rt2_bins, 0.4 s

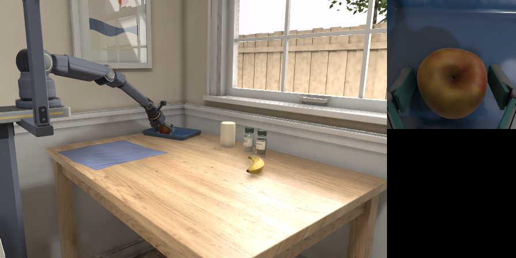R 795 284 26, 65 27 -70, 39 -92 0, 87. Camera -161 -1115 381, 62 76 -20, 77 -63 0

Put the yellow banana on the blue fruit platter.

0 126 126 135 128 128 128 23
